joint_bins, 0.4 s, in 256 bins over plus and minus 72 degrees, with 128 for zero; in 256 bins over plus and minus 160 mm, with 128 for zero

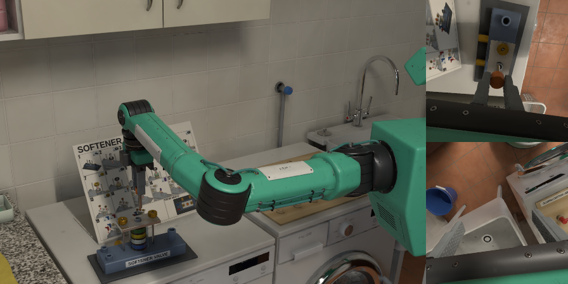R joints 81 66 -61 122 98 -110 56, 460 -332 216, 0 0 -100, 0 100 0, 110. L joints 78 114 -67 93 -83 101 -96, 272 757 223, 1 -1 -100, -97 -22 -1, 21. Torso joints 606. Base. Camera -1030 911 869, 90 -25 -37, -26 -97 2

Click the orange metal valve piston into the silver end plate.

128 128 128 128 128 128 128 255 128 129 127 126 128 127 125 24 128 128 128 128
